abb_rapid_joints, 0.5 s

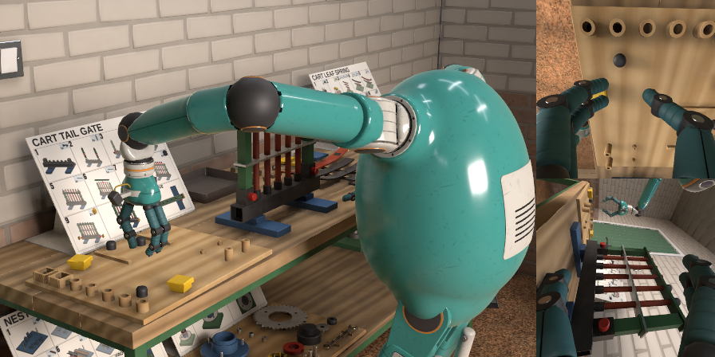R joints 68 79 -124 115 46 71 -10, 287 -174 963, 23 95 21, -23 -16 96, 126, tips 0 -75 146, 12 74 147, -12 74 147. L joints 83 105 -92 97 -75 72 7, 360 542 964, 0 0 -100, 100 2 0, 40, tips 0 29 146, 12 -28 146, -12 -28 147. Torso joints 489. Base. Camera -721 1568 1523, 58 -77 -28, -80 -60 -1
T_ROB_R: MoveAbsJ [67.9,78.7,-124.5,114.7,45.7,70.9,-10.0], vmax, fine, tool0;
T_ROB_R: g_MoveTo 126.1;
T_ROB_R: Set_thumb [0.0,-75.0,145.6];
T_ROB_R: Set_index [11.5,73.7,146.7];
T_ROB_R: Set_middle [-11.5,73.7,146.7];
T_ROB_L: MoveAbsJ [82.8,104.9,-92.0,96.9,-74.7,72.3,7.3], vmax, fine, tool0;
T_ROB_L: g_MoveTo 39.7;
T_ROB_L: Set_thumb [0.0,29.0,145.8];
T_ROB_L: Set_index [11.5,-27.7,146.5];
T_ROB_L: Set_middle [-11.5,-27.9,146.6];
Set_torso [488.6];
Set_base [0.0,0.0,0.0];

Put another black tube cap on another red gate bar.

T_ROB_R: MoveAbsJ [67.8,78.6,-124.5,114.6,45.8,70.9,-10.0], vmax, fine, tool0;
T_ROB_R: Set_thumb [0.0,-74.9,145.6];
T_ROB_R: Set_index [11.5,73.6,146.8];
T_ROB_R: Set_middle [-11.5,73.6,146.8];
T_ROB_L: MoveAbsJ [83.0,102.8,-101.2,93.5,-74.0,64.1,3.5], vmax, fine, tool0;
T_ROB_L: g_MoveTo 40.0;
T_ROB_L: Set_thumb [0.0,29.1,145.7];
T_ROB_L: Set_index [11.5,-28.4,146.4];
T_ROB_L: Set_middle [-11.5,-28.0,146.5];
